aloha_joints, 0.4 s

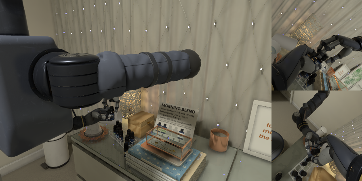R joints 92 25 -104 101 107 -43 -30, 444 39 206, 0 0 -100, -11 99 0, 36, tips 15 21 124, 24 72 126, 6 73 125, -10 41 66, -21 39 59. L joints 48 46 -109 115 110 66 27, 445 45 174, 44 -90 2, -89 -44 -7, 19, tips 15 -28 125, 21 -62 126, 4 -61 124, -12 -60 121, -28 -58 109. Torso joints 751. Base. Camera -145 -527 545, 78 55 -28, 57 -82 -1
[0.831, 0.794, -1.908, 2.016, 1.927, 1.154, 0.468, 0.19, 0.015, -0.028, 0.125, 0.021, -0.062, 0.126, 0.004, -0.061, 0.124, -0.012, -0.060, 0.121, -0.028, -0.058, 0.109, 1.609, 0.444, -1.814, 1.770, 1.872, -0.757, -0.523, 0.38, 0.015, 0.021, 0.124, 0.024, 0.072, 0.126, 0.006, 0.073, 0.125, -0.010, 0.041, 0.066, -0.021, 0.039, 0.059, 0.751, 0.000, 0.000, 0.000]

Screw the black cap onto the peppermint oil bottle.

[0.829, 0.793, -1.908, 2.011, 1.922, 1.155, 0.472, 0.04, 0.017, -0.053, 0.116, 0.020, -0.046, 0.120, 0.005, -0.055, 0.122, -0.012, -0.058, 0.121, -0.028, -0.058, 0.109, 1.461, 0.260, -1.616, 1.414, 2.111, -1.334, -1.397, 0.38, 0.015, 0.021, 0.124, 0.024, 0.071, 0.126, 0.006, 0.073, 0.125, -0.010, 0.041, 0.066, -0.021, 0.039, 0.059, 0.752, 0.000, 0.000, 0.000]
